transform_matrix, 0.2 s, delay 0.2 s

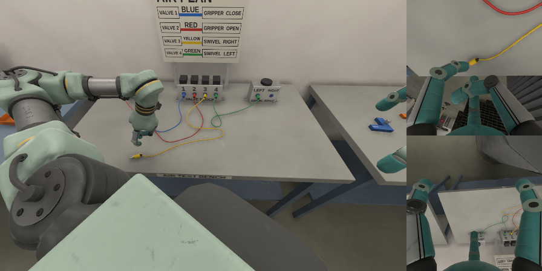R 363 -120 385, 0 0 -100, 0 100 0, 142, tips 0 -82 147, 71 41 147, -71 41 147. L 241 460 86, -24 23 -94, 68 -65 -34, 29, tips 0 -28 103, 16 -10 147, -17 -10 147. Base. Head 36 49. Camera 87 48 541, 52 39 -76, 59 -80 0
right matrix: -1.000 0.002 -0.003 0.363 0.002 1.000 0.001 -0.120 0.003 0.001 -1.000 0.385; gripper: 0.142; thumb: 0.000 -0.082 0.147; index: 0.071 0.041 0.147; middle: -0.071 0.041 0.147
left matrix: 0.689 0.684 -0.241 0.241 0.725 -0.648 0.233 0.460 0.003 -0.335 -0.942 0.086; gripper: 0.029; thumb: 0.000 -0.028 0.103; index: 0.016 -0.010 0.147; middle: -0.017 -0.010 0.147
base: 0.000 0.000 0.000
head: 0.637 0.860

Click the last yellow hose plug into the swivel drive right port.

right matrix: -1.000 0.003 -0.002 0.363 0.003 1.000 0.000 -0.121 0.002 0.000 -1.000 0.385
left matrix: 0.563 0.777 -0.282 0.210 0.827 -0.528 0.196 0.465 0.003 -0.343 -0.939 0.057; thumb: 0.000 -0.028 0.102
